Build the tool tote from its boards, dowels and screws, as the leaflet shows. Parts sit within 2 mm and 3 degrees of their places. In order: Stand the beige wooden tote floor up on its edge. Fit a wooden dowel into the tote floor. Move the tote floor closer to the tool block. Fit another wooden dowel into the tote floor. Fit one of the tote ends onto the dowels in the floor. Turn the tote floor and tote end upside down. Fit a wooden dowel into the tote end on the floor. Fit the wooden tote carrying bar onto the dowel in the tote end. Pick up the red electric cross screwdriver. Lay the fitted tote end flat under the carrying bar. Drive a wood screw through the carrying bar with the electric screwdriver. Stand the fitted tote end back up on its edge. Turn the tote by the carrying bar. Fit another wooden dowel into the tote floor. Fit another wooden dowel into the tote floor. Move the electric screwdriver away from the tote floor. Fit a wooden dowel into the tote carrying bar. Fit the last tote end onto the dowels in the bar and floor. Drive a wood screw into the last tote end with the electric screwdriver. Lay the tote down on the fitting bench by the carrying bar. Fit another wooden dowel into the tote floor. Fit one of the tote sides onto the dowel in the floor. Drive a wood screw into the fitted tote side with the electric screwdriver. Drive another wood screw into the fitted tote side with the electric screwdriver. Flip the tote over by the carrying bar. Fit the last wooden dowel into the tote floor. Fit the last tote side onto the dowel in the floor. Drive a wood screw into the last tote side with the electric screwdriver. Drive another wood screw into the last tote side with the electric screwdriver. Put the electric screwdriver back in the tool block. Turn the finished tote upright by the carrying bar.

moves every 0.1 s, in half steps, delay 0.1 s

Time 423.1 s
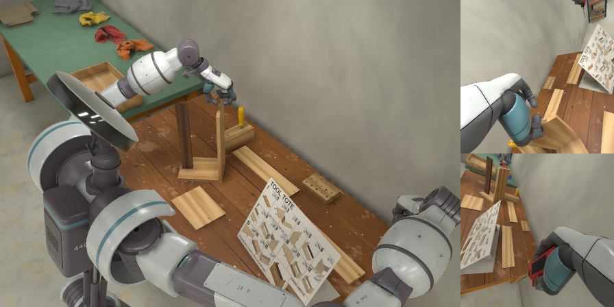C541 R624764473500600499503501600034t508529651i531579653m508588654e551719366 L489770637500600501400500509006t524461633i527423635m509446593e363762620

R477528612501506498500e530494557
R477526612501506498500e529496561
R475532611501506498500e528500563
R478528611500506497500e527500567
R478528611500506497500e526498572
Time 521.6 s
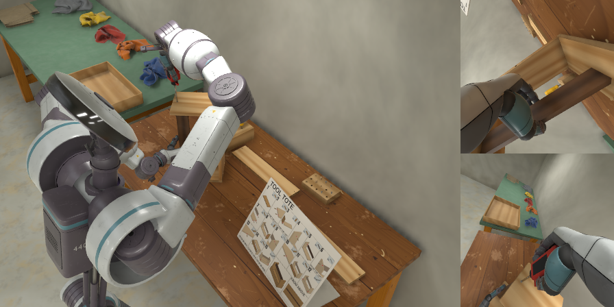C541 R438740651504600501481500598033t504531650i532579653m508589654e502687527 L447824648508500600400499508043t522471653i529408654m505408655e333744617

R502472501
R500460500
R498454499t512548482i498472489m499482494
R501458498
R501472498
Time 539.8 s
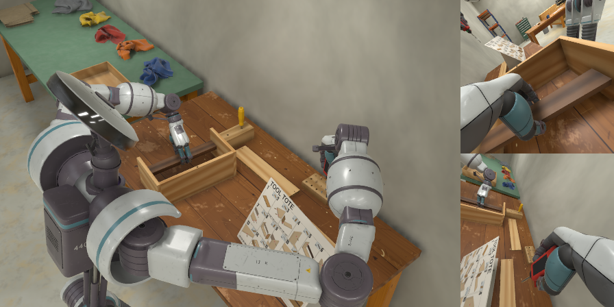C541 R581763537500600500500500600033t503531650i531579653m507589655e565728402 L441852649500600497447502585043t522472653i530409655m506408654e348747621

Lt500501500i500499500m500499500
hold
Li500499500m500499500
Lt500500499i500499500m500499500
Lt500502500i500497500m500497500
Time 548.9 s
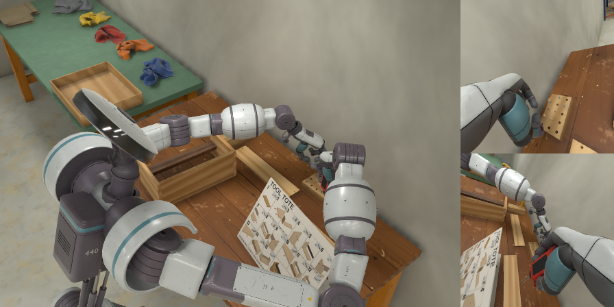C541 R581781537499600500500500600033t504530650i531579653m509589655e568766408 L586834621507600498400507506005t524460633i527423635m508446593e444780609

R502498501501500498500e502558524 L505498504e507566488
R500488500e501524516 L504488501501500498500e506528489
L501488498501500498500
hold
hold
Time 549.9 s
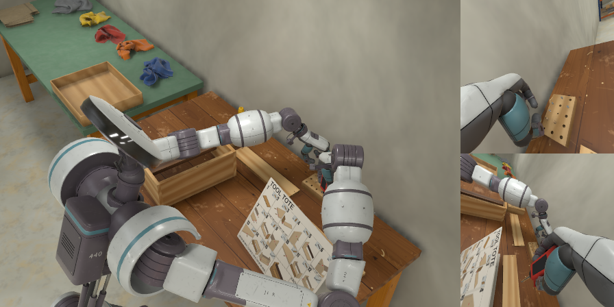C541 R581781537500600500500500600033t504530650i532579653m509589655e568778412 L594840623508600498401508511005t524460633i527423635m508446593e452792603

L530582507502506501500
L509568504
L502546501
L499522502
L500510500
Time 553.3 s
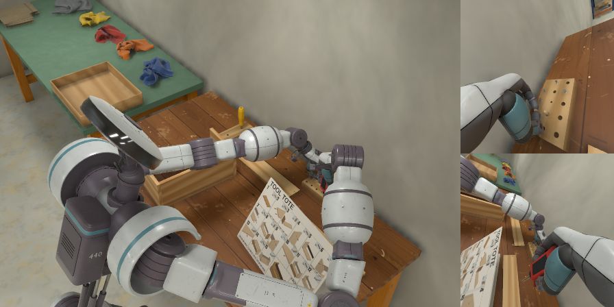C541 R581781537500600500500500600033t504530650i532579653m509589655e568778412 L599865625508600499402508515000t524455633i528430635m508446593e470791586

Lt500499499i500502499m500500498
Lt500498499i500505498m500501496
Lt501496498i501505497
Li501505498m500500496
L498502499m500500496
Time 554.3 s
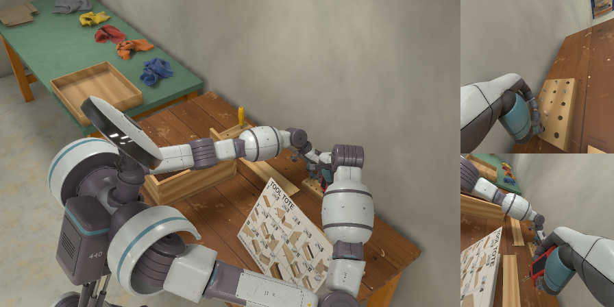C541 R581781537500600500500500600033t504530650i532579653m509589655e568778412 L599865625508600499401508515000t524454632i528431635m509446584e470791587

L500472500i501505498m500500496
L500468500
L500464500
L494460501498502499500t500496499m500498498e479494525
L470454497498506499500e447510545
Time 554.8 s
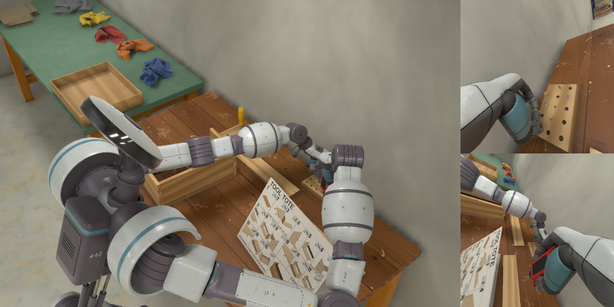C541 R581781537500600500500500600033t504530650i532579653m509589655e568778412 L599858625508600499402508516000t524455632i528431635m509446580e467791590

L437456498500510500500e412528562
L408462494500514500500e390538568
L393468493497516500500
L389472492497516500500
L390472491497516500500
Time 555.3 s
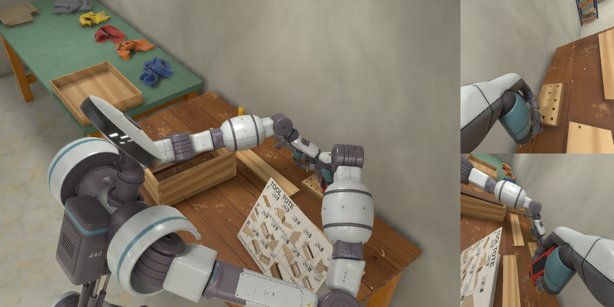C541 R581781537500600500500500600033t504530650i532579653m509589655e568778412 L580848624508600499404508525000t524454632i528431635m509444578e446798604

L393472490496518502500
L392470492496518502500
L389472492496518502500e401500536
L389470492496518502500
L390470493496518502500
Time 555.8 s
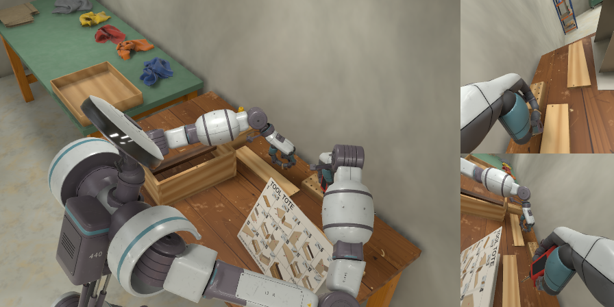C541 R581781537500600500500500600033t504530650i532579653m509589655e568778412 L553841622508600498408508539000t524454632i528431635m509444578e418802615

L392470492498518503500
L390472493498516503500
L390470493497516500500
L389470492497518500500
Rt514546484i498477491 L389470492498518503500e408474514
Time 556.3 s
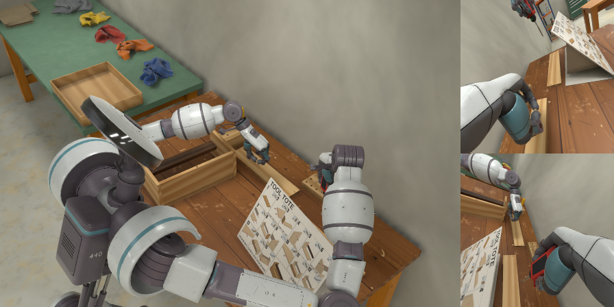C541 R581781537500600500500500600033t504530650i532579653m509589655e568778412 L525833620508600497415509552000t524454632i528431635m509444578e394800620

L392470492498518503500
L392470492498516503500t502495499
L392470492496516502500
L390470493497518500500
L390470493499518502500
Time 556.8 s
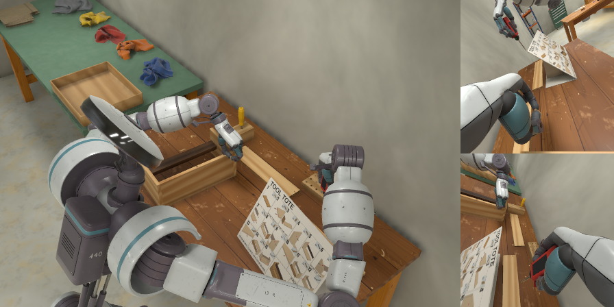C541 R581781537500600500500500600033t504530650i531579653m509589655e568778412 L497825618507600495423508563000t525454633i528431635m509444578e370794622

L390470493499518502500
L393472493498516503500e412448495
L400474493498516503500e416444492
L416482495497514500500
L434496496497510500500
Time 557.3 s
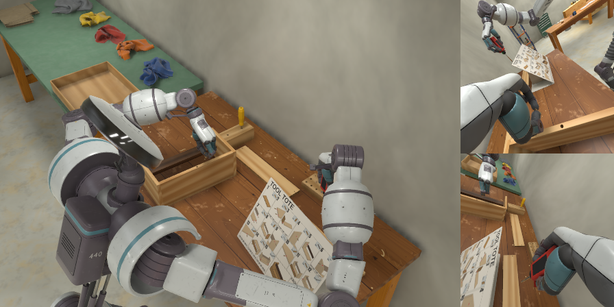C541 R581781537500600500500500600033t504530650i531579653m509589655e568778412 L471818616506600495433508574000t525454633i528431635m509444578e346782621

L457522498498506503500
L477538501499504502500
L492546501
L499538502
L500522500
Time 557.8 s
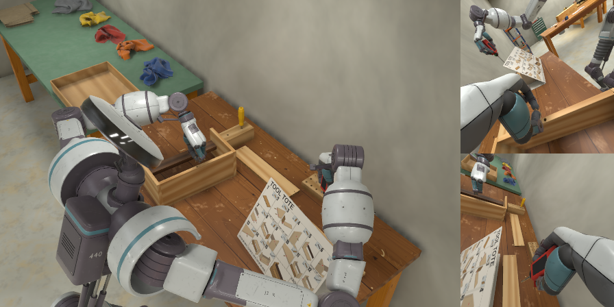C541 R581782537500600500500500600033t504530650i531579653m509589655e568778412 L463825615506600493436509576000t525454633i528431635m509444578e337778618

hold
hold
hold
L502508501
L500514503
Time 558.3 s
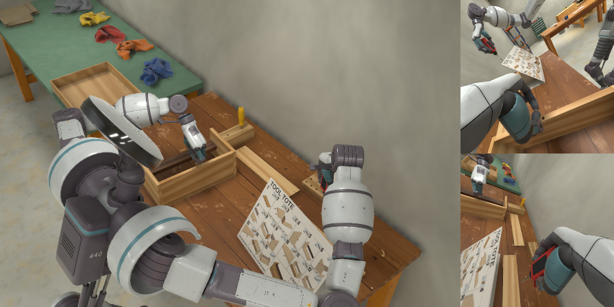C541 R581781537500600500500500600033t504530650i531579653m509589655e568778412 L463827615506600493436509576000t525454633i528431635m509444578e338779618

L500520503
L500518503
L500516503
L499514502
L500514500
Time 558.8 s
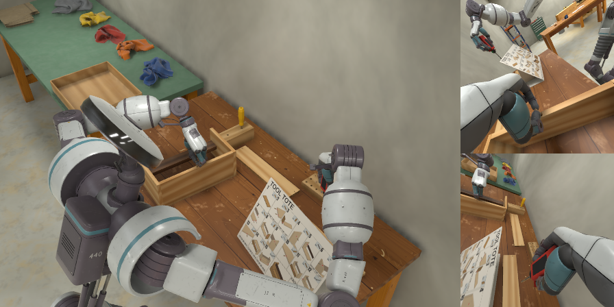C541 R581781537500600500500500600033t504530650i531579653m509589655e568778412 L463832616506600493436509576000t525454633i528431635m509444578e338780618

L500512500
L499508502
hold
L499506502
hold
L499500502
hold
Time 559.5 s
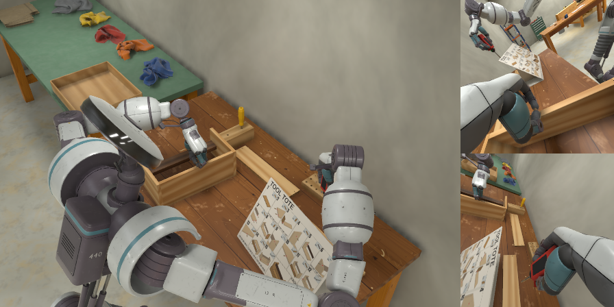C541 R581781537500600500500500600033t504530650i531579653m509589655e568778412 L463833616506600493436509576000t525454633i528431635m509444578e338781618

hold
hold
L500500500
hold
hold
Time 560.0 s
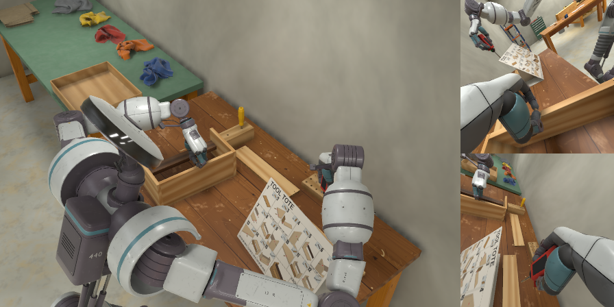C541 R581781537500600500500500600033t504530650i531579653m509589655e568778412 L463833616506600494436509576000t525454633i528431635m509444578e338781618

hold
hold
Lt500498499i500503499
Rt516546484m498480493 Lt500501500i500500501
Li500499500
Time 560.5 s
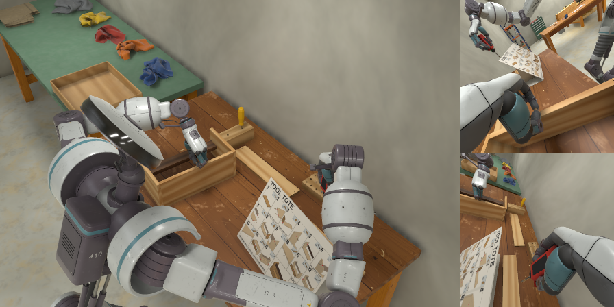C541 R581781537500600500500500600033t504530650i531579653m509589655e568778412 L463833616506600493436509576000t525454633i527431635m509444578e338781618

Lt500501500
Lt500501500i500499499
Lt500502500i500498500
Lt500504500i499496500
Lt500503500i499496500
Lm500501504
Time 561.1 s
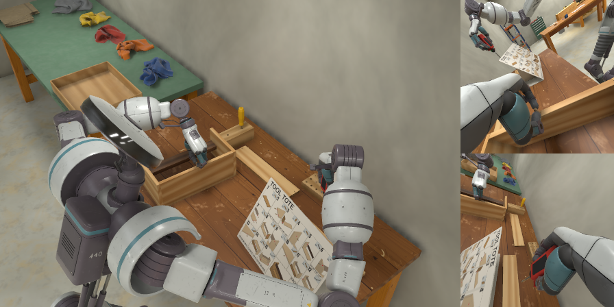C541 R581781537500600500500500600033t505530651i531579654m507589655e568778412 L463833616506600493436509576001t524457633i527427636m509444578e338781618

Lm500502509
Lm500502509
Lm500501509
Lm500500506
Rt514546483 Lm500500503
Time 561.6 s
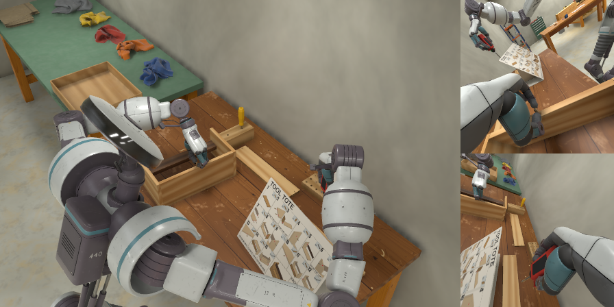C541 R581781537500600500500500600033t505530651i531579654m507589655e568778412 L463833616506600493436509576003t524459633i527424635m509446588e338781618

Lm500499503
L498494499
L497484500
L499474502
L500468500
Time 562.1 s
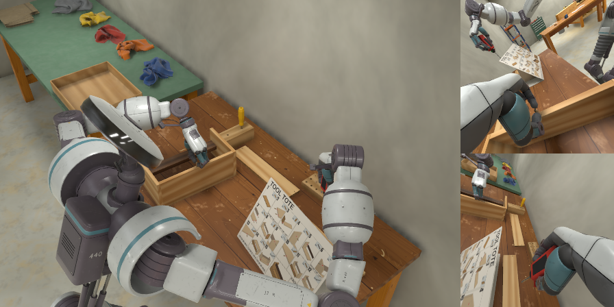C541 R581781537500600500500500600033t504530650i531579653m507589655e568778412 L463832616506600493436509576004t524459633i527424635m509445593e338781618

L500476500
L500488500
hold
hold
Lt500496500i501504500
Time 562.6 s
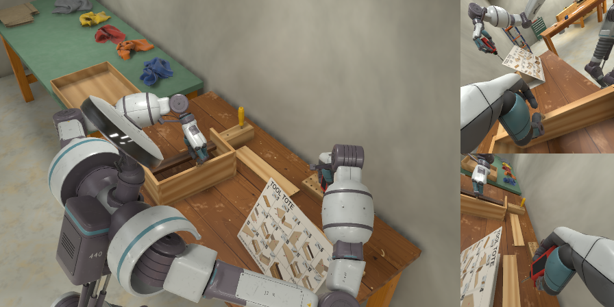C541 R581781537500600500500500600033t504530650i531579653m507589655e568778412 L463827616506600494436509576004t524459633i527424635m509445593e338779618

Lt500495500i501505500
hold
Lt500496500i500505500
Rt514545483 Li500505500
Lt499497500i500505500
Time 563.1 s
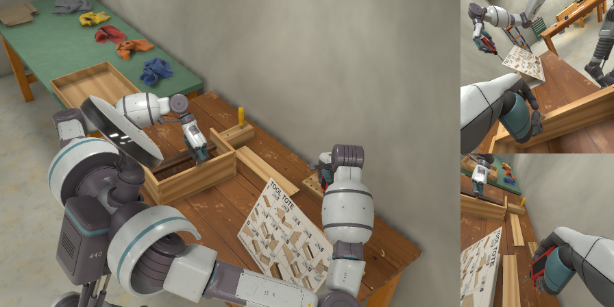C541 R581781537500600500500500600033t504530650i531579653m507589655e568778412 L463827616506600493436509576000t524454633i527431636m509445593e338779618

Lt500497500
Lt500496500
Lt501497498i501504498m500500499
Lt502488493i503513492m500500497
Lt501493495i502509495m500501496
Lt500497498i501504498m500500496
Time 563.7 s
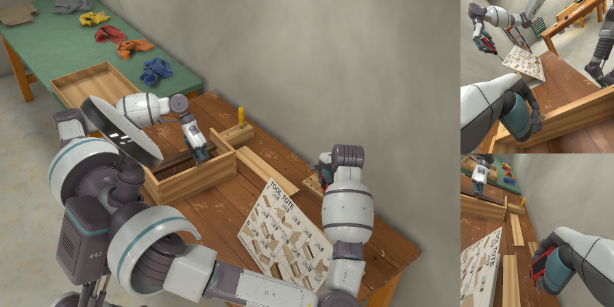C541 R581781537500600500500500600033t504530650i531579653m507589655e568778412 L463827616506600493436509576000t524450633i528435635m509445592e338779618

Lt500499499i500502499m500500496
L500500497502500501500t500500499m500500496
L500502493505500504500i500501499m500500496
Rt513545484m499479492 L502502491506500505500
L503502490508500506500t500499500m500500499
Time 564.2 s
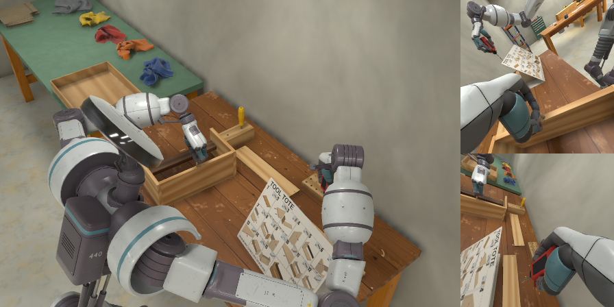C541 R581781537500600500500500600033t504530650i531579653m507589655e568778412 L463827616504600495436507576000t524452633i528435635m509446586e338779618

L503504492505500506500
L502508494505500506500
L501514496m500500501
L500516497
L498518499
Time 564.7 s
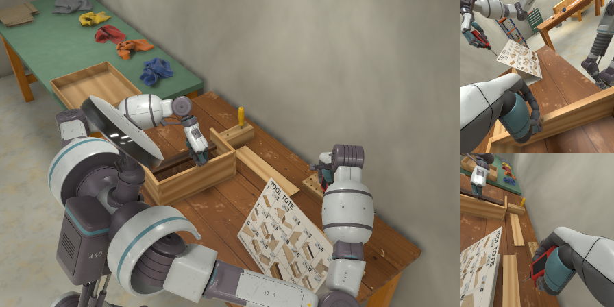C541 R581781537500600500500500600033t503531650i531579653m507589655e568778412 L464829614500600500436500577000t524452633i528435635m509446585e340780619

L498520499t501493497i501506497m500500501
L500524500t503483491i504516490m500499500
L500528500500500500500t505475484i506523482m500500498
L501530498i506523482m500500496
L501534498t505475485m500500496
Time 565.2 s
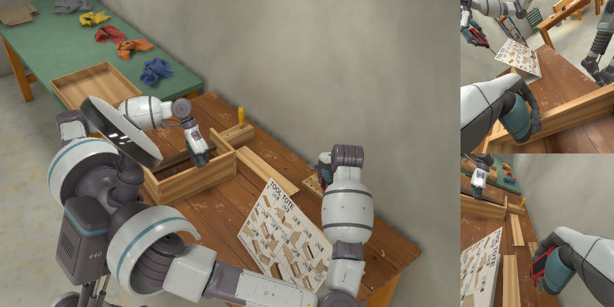C541 R581781537500600500500500600033t503531650i531579653m507589655e568778412 L463832614500600500436500577000t524450630i528437633m509445585e340781618

L501538498i505522484m500500496
L501542498m500499497
L501544498
L501548498i505523484
L501552498t505474486
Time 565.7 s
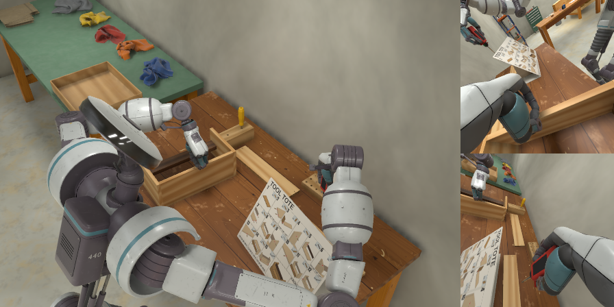C541 R580781537500600500500500600033t503531650i531579653m507589655e568778412 L463834614500600501436499576000t523450630i528437633m509444579e340782618

L501556498m500500499
L501554498
hold
hold
L501554498
hold
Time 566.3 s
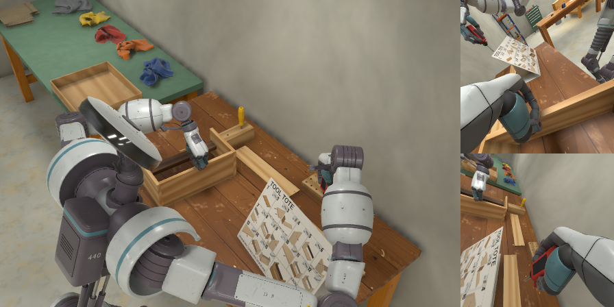C541 R580781536500600501500499600033t503531650i531579653m507589655e568778412 L463835614500600502435499576000t523450629i529437632m509444578e340783618

L501532498t505478489i504519488m500500502
L501500498t502491497i501506496m500501507
L502466497t501505502i498491501m500501513e498482506
L502432497t501510503i498486502
L500432497
L497466498m500500503
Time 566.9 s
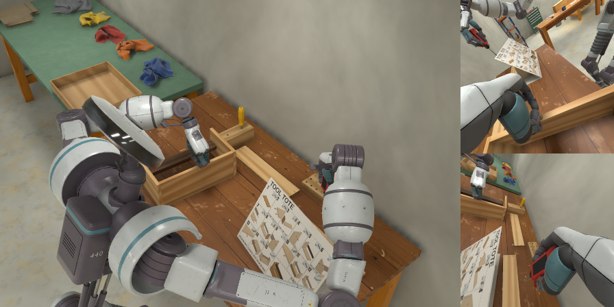C541 R581782538499600500500500600033t503531650i531579653m507589655e568779412 L464828614500600500436499577000t524453631i527430633m509446590e340780619

hold
L500502503
hold
Lt500502502i500498504m500500502
Lt500511512i499486514m499498517
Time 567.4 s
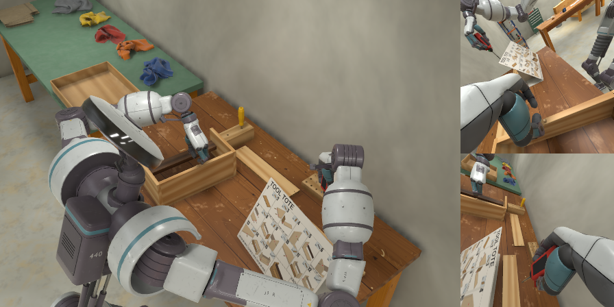C541 R581781538500600500500500600033t503531650i531579653m507589655e568778412 L464824614500600500436500577005t524460633i526423635m509446593e340779619

Lt501529519i500466520m498484541
Lt499542517i502455514m497447556
Lt500542508i505462504m498435544
Lt498527500m499443521
Lt498513498m500468503
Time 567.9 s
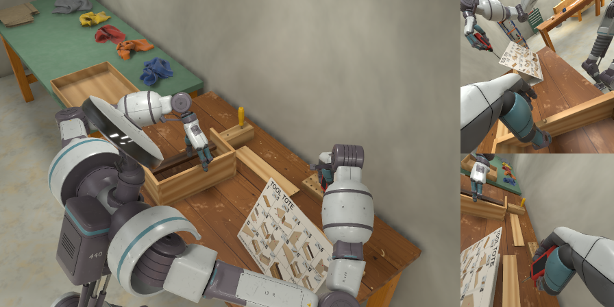C541 R581781537500600500500500600033t503531650i531579653m507589655e568778412 L464824614500600500436500577091t524501654i528376655m506403651e340779619

Lm500485500
hold
Lm500498500
Le499490502
Le496476505
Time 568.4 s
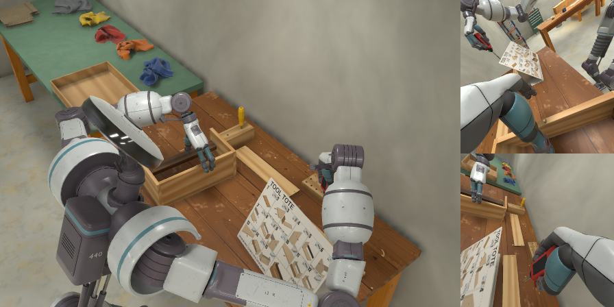C541 R581781537500600500500500600033t503531650i531579653m507589655e568778412 L464824614500600500436500577119t522514652i530372654m506370655e340779619

Le494466508
Le494464508
Le495466506
L499500502e498468506
Le498470506
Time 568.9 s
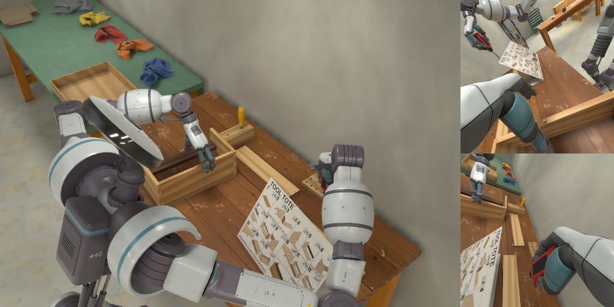C541 R581781537500600500500500600033t503531650i531579653m507589655e568778412 L464824614500600500436499577119t522514652i530372654m506370655e340771621

Le498470506
Le496472505
Ri499476490m500479492 Le499474504
Le498476503
Le498476503
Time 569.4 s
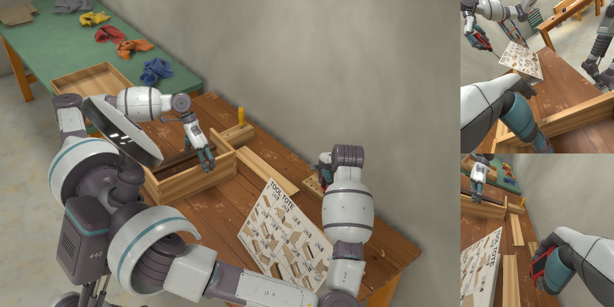C541 R581781537500600500500500600033t503531650i531579653m507589655e568778412 L464824614499600500436500577119t522514652i530372654m506370655e339764623

Le498476503
hold
hold
hold
L510494510500494500500t499493502i500502501m500502500
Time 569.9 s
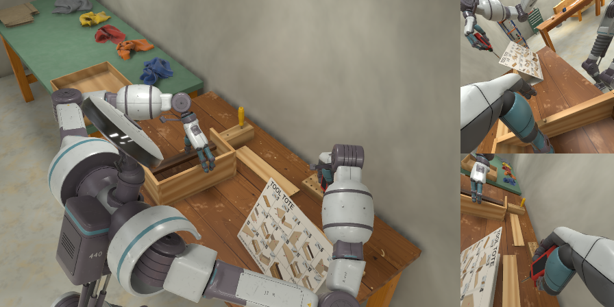C541 R581781537500600500500500600032t503531650i532579653m508589655e568778412 L464824614500600500436500577119t522514652i530372654m506370655e339760623

L522488521500486500500t499490502i500505501m500506500
L537478535500476500500m500509500
L546472542500468500500t500495500i500504500m500505500
L556468549501464498500i500503500m500505500e524496511
L562468551501462498500t500502500i500499500m500500499e530494513
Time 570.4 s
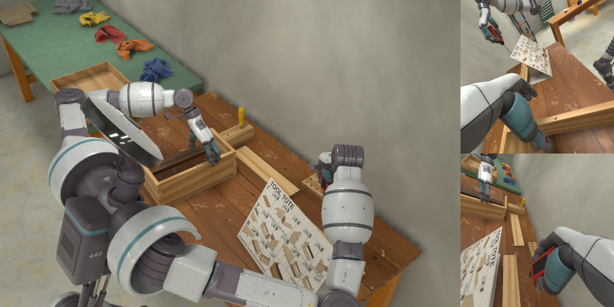C541 R581781537500600500500500600032t503531650i532579653m508589655e568778412 L470820620499600500425499566106t521504654i530377655m506378655e343760625

L566468552501460498500t500491501i500505501m500504500
L569468548501460498500t500499500i500500499m500501500
L572472544501460498500t500497500i500501500m500502500
L575474540501460498500t500486501i500508501m500506500
L578478536501460498500t500503499i500500499m500499500e554498515
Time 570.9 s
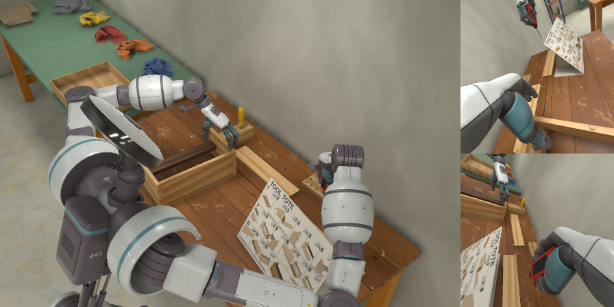C541 R581781537500600500500500600032t503531650i532579653m508589655e568778412 L489812634499600499406499533101t521501654i530379655m506381654e356761629

L579480534502460497500i500500499m500499500
L579486531504460498500
Rt515545484 L577494527504460498500i500498500m500499500
L573508522501460498500t500501500
L570520517501460498500
